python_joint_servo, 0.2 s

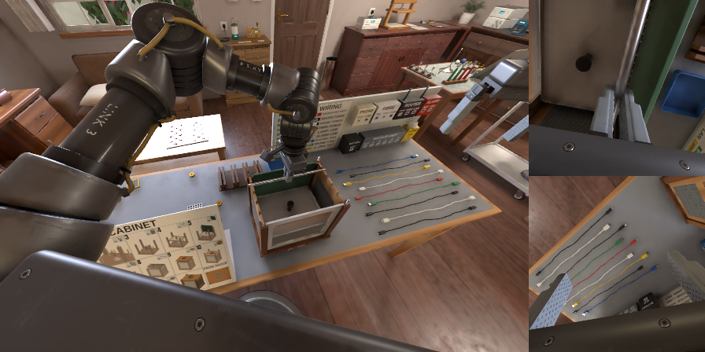R joints 142 33 -132 89 -84 42 132, 520 -361 1233, 0 0 -100, 0 100 0, 110. L joints 109 0 -112 92 -67 18 119, 508 16 1001, 0 0 -100, 89 46 0, 9. Torso joints 762. Base. Head 12 50. Camera 126 16 1454, 63 13 -77, 21 -98 0
right.servo_j([2.484, 0.578, -2.302, 1.554, -1.470, 0.727, 2.302])
right.gripper.move(0.110)
left.servo_j([1.898, 0.003, -1.956, 1.600, -1.177, 0.318, 2.070])
left.gripper.move(0.009)
torso.move(0.762)
base.move(0.000, 0.000, 0.000)
head.move(0.207, 0.874)

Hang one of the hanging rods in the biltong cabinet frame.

left.servo_j([1.897, 0.003, -1.955, 1.603, -1.177, 0.317, 2.073])
left.gripper.move(0.019)
